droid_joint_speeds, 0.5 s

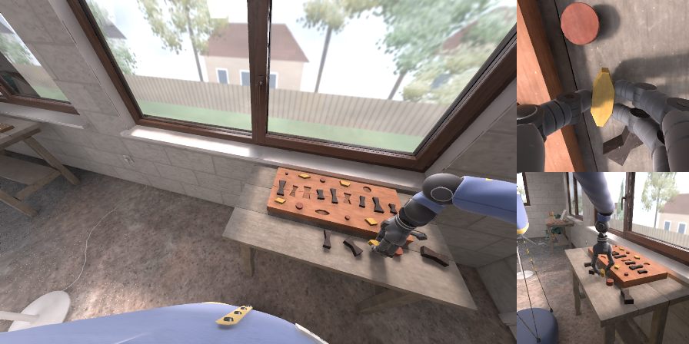R joints 94 62 -119 121 -67 -11 -21, 572 -384 51, 0 0 -100, -98 21 0, 21, tips 0 -22 176, 15 21 178, -15 20 178. Torso joints 712. Base. Camera 133 15 790, 68 21 -71, 29 -96 -1

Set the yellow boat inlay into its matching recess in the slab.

[0.06, -0.44, 0.09, -0.03, -0.06, 0.12, 0.16, 0.96, 0.000, 0.000, 0.000, 0.000, 0.000, 0.000, 0.000, 0.000, 0.000, -0.002, 0.000, 0.000, 0.000]
